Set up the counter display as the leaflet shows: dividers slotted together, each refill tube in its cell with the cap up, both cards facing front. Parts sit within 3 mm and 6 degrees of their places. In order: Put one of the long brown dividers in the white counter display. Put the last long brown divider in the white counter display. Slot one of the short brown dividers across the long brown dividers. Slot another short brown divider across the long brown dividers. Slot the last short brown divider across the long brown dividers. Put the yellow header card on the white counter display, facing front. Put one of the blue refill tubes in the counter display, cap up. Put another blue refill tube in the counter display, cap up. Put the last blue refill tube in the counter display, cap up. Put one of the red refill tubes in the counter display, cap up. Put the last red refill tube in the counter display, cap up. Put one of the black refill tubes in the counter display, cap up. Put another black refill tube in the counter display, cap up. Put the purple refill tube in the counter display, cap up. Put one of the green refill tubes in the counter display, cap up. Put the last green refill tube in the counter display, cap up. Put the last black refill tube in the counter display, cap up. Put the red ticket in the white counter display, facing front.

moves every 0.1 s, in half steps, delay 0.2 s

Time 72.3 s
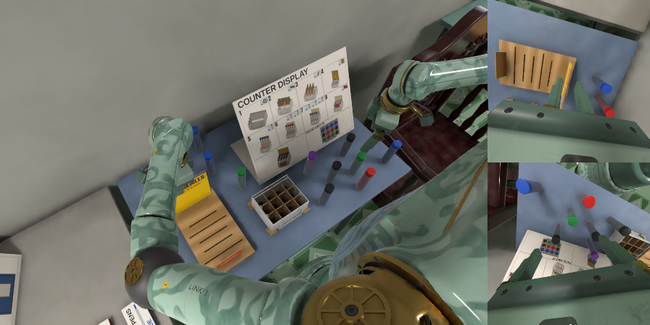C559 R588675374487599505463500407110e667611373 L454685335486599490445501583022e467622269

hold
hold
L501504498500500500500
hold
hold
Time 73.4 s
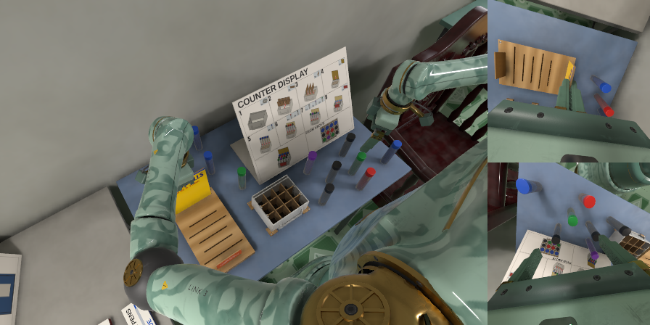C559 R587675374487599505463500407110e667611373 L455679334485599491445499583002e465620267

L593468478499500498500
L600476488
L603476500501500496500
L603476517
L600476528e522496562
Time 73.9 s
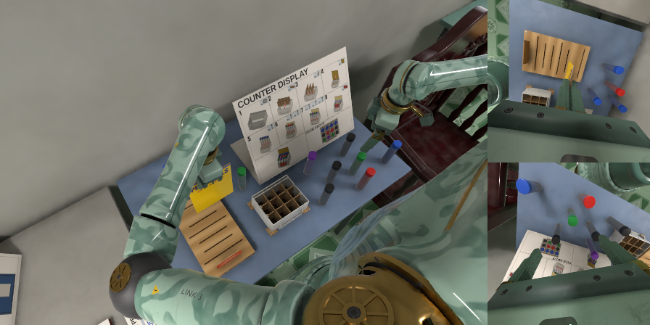C559 R588675374487599505463500407110e667611373 L478669331486599492445499583002e463617267

L598476537499502496500
L597480539
L592486538501500498500
L581498535
L551518522501500498500e536522526
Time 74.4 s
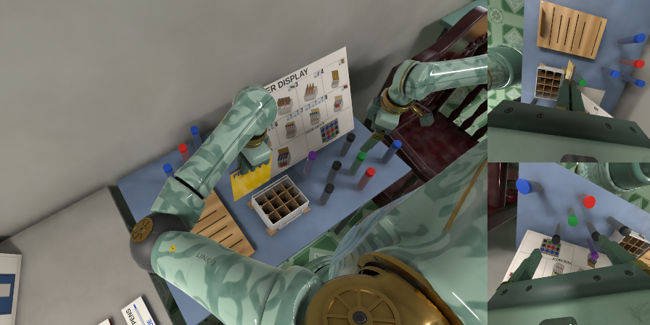C559 R588675374487599505463500407110e667611373 L504663339489599492445501584002e471614286

L518534508
L501530498
L498516499
hold
hold
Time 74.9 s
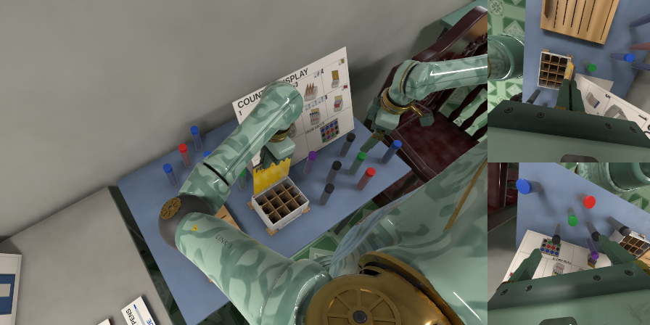C559 R588675374487599505463500407110e667611373 L513668343490599492445501584002e477619289

hold
L499500498
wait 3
L502506499
L504512499500498500500
L502512499
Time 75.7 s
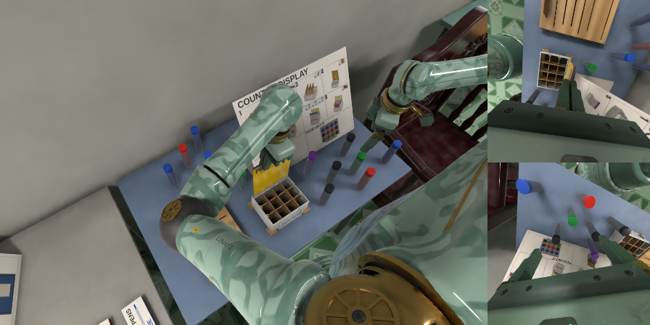C559 R588675374487599505463500407110e667611373 L513669343490599493445500584002e477620288

L499508502
L496506501
L495510497501500502500
L497514497
L499518498499500504500
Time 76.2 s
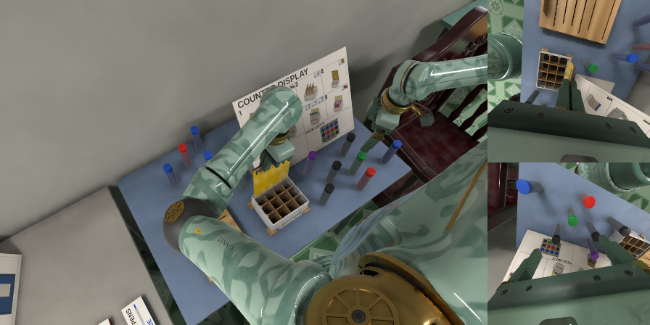C559 R588675374487599505463500407110e667611373 L513671343490599492445501583002e478621288

L499520498
hold
hold
hold
L498502499
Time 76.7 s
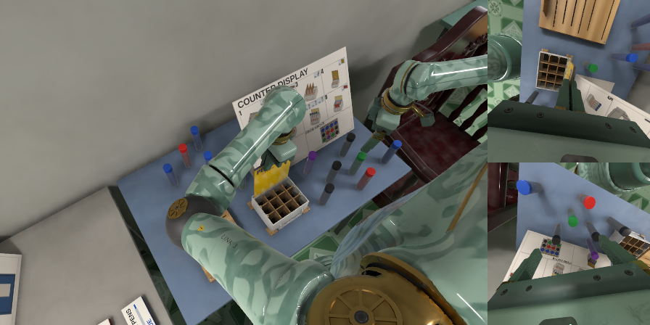C559 R588675374487599505463500407110e667611373 L514671344487599492445500583002e479620290

L500490500
L502484499
L504484499
L502490499
hold
hold
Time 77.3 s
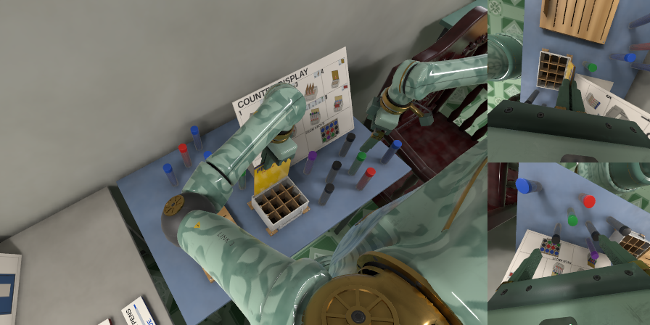C559 R588675374487599505463500407110e667611373 L514669344488599492445500583002e478618290

hold
hold
hold
hold
L499508496501500498500
L498514494
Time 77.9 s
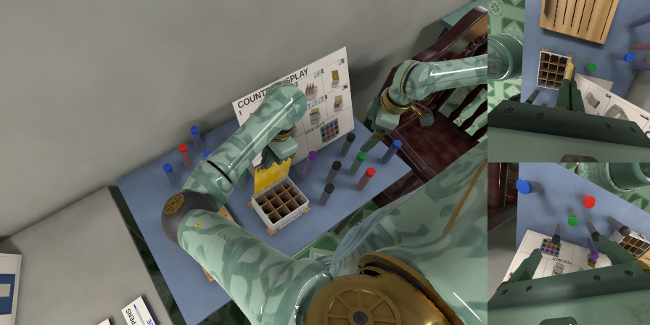C559 R588675374487599505463500407110e667611373 L514669344488599492445500583002e478618290

L498514494501500498500
L498510499
L497508503
L497508503
L494512502
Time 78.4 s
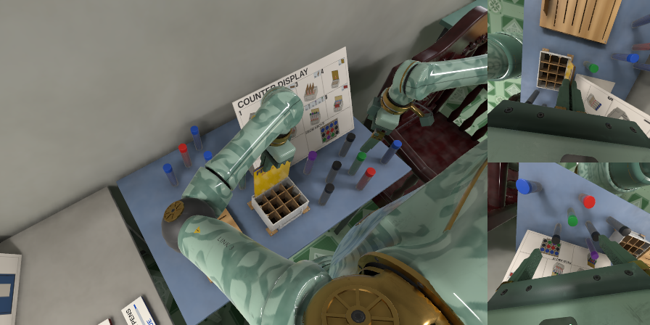C559 R588675374487599505463500407110e667611373 L514671343490599492445501583002e478620289

L493516498
L495520497501500502500e508520490
L498524499
L498524499
hold
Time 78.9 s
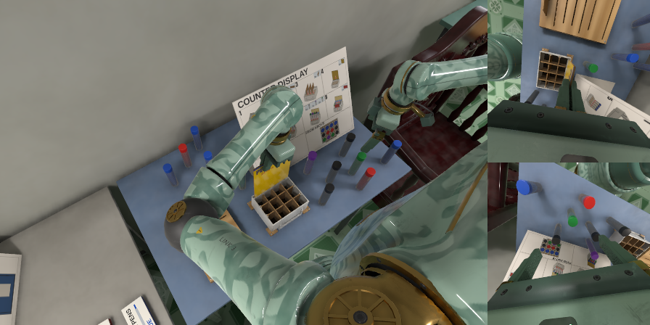C559 R588675374487599505463500407110e667611373 L514671344489599492445501583002e479621289

hold
L495510497
L498498499
L500490500
L502482499
L504482499
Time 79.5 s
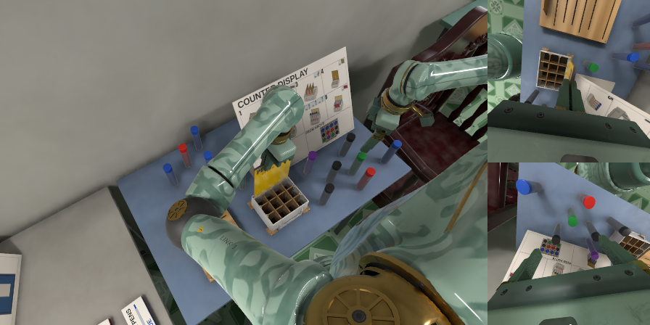C559 R588675374487599505463500407110e667611373 L514671344489599492444501583002e479620289

L502490501
hold
L500498500
hold
hold
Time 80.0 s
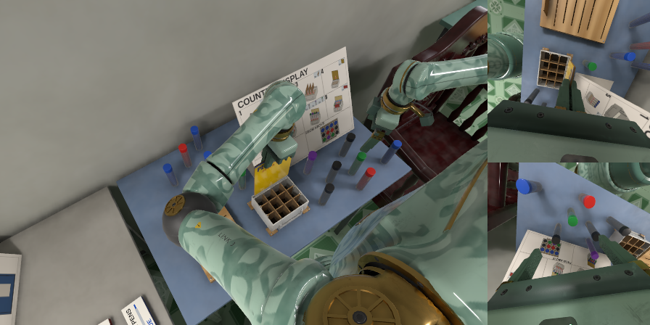C559 R588675374487599505463500407110e667611373 L514668344489599492445501583002e478619290

hold
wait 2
L497504495503500497500
L494508491505500495500
L494510493
L497510497
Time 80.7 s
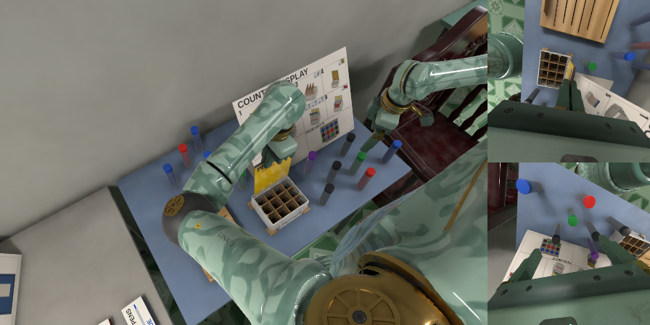C559 R588675374487599505463500407110e667611373 L514669343490599493445500583002e477620288

hold
hold
hold
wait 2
L501500502
hold
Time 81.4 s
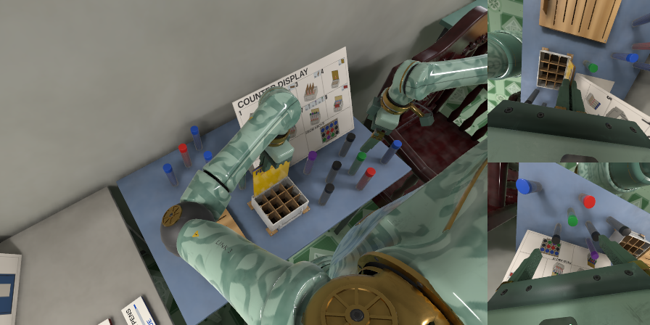C559 R588675374487599505463500407110e667611373 L513671343491599494445500583002e477621287

L499500502
hold
L500502500
L500504500502500499500
L499504498
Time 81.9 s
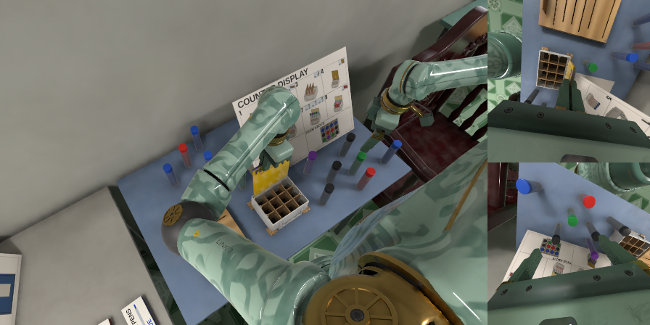C559 R588675374487599505463500407110e667611373 L513671343491599494445500583002e478621287

L498504499
L498504499
L498504499
L502508499499500502500
L504510501497500505500
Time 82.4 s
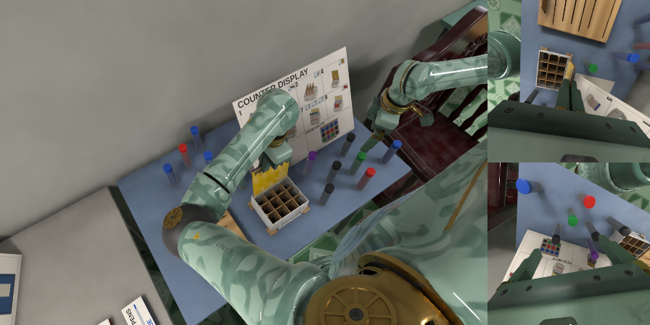C559 R588675374487599505463500407110e667611373 L513672343492599494445500583002e478622286

L504506501
hold
hold
L506510500499500502500
L509524502497500505500
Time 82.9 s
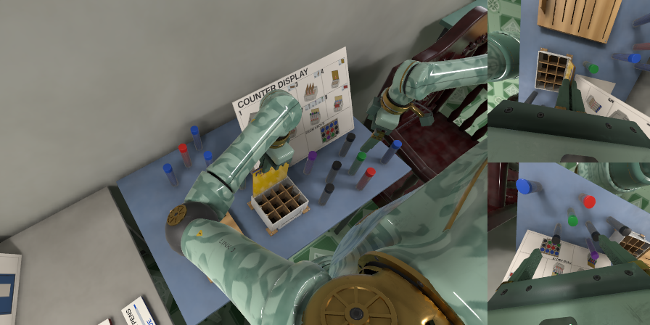C559 R588675374487599505463500407110e667611373 L513674343489599493445500583002e479623287

L507534502
L504540501
L502542499e520530489
L499538498500498500500
L499522498
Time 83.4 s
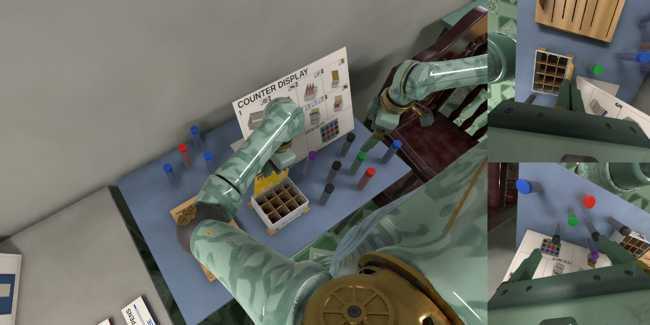C559 R588675374487599505463500407110e667611373 L515683344487599492445500583002e484628287

L499508498500500500500
hold
hold
L500500500500500500514
L500500500500500500513
hold
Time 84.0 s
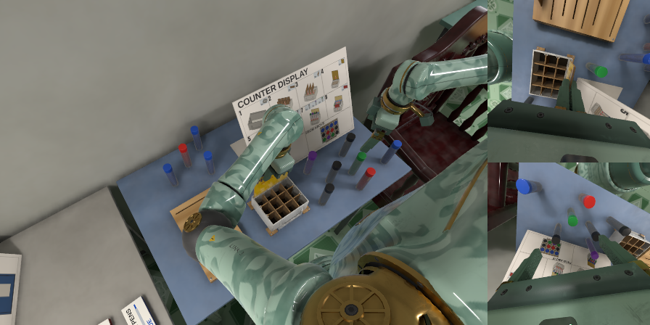C559 R588675374487599505463500407110e667611373 L514686344487599492444500583002e485629286

hold
hold
hold
L500474500
L499448502502498499535
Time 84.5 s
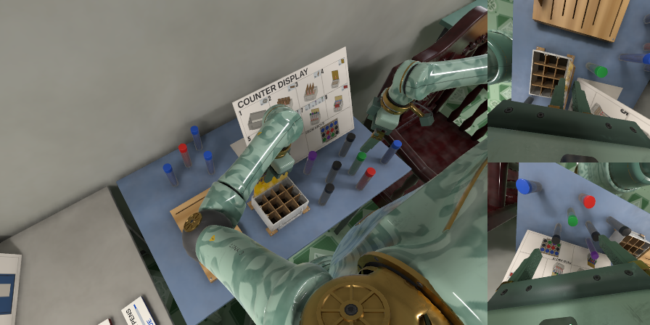C559 R588675374487599505463500407110e667611373 L514686344487599492444500583015e485629286

L480440520510484497500
L460450537519468495500
L444478554529454492500
L432504565533446491500
L429516570537442492500
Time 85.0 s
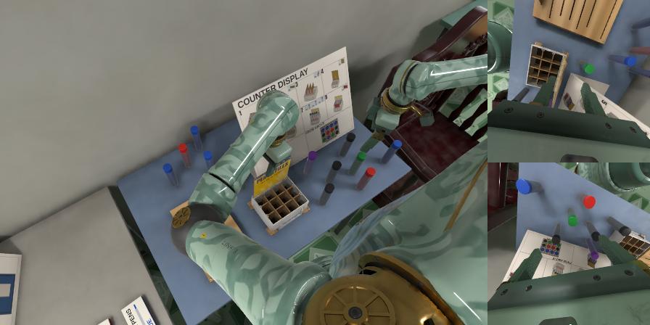C559 R588675374487599505463500407110e667611373 L509674350490600500432493573050e479624286

L427518570539440492500
L425518571539440492500
L423516571540442494500
L423516570540442494500
L423516570539440492500
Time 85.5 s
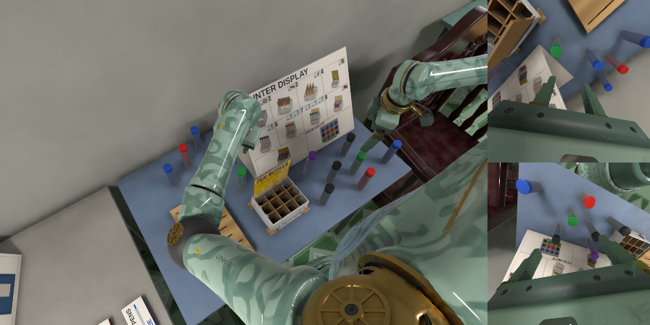C559 R588675374487599505463500407110e667611373 L490679369490595528404483523050e480628283

L425516569539440492500
L422518568540440494500
L427524562538444494500
L436532556532452496500
L461538535520470499500
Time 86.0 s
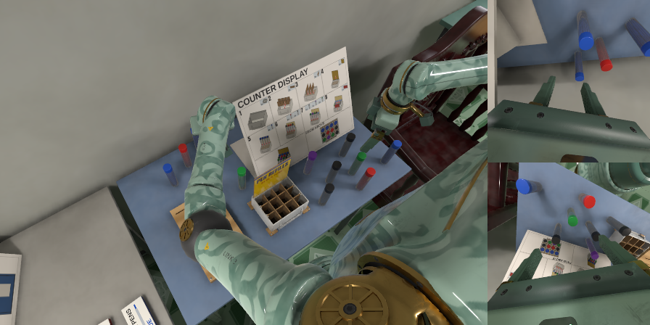C559 R588675374487599505463500407110e667611373 L469683387474583550407492465050e487629290

L488542511508488500500
L500532500
L501516498
hold
L500502500
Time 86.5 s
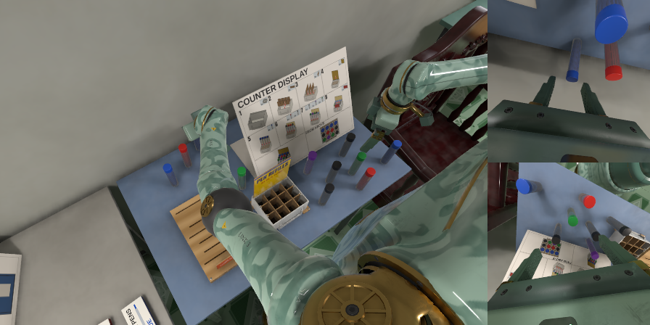C559 R588675374487599505463500407110e667611373 L462692393466577554415500447050e493627296

hold
hold
hold
L489510505
L482522511502500499500
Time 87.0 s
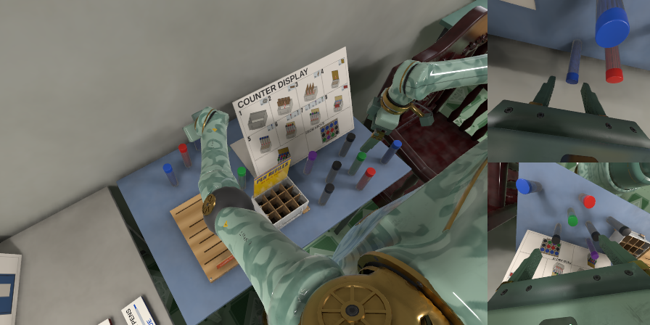C559 R588675374487599505463500407110e667611373 L462693393466577554415499448050e493627297

L487528507
L496522501
hold
hold
hold
